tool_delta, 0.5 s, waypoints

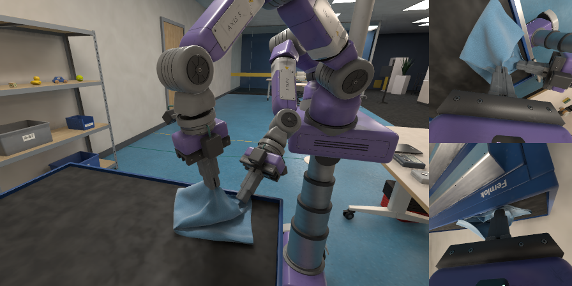R 69 295 427, -54 64 -55, 72 0 -70, 0. L -5 227 384, 19 97 13, 81 -23 55, 2. Camera 1277, 0 35 94, 100 0 0

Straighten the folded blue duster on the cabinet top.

R502500501500500500500 L467499501515493537499
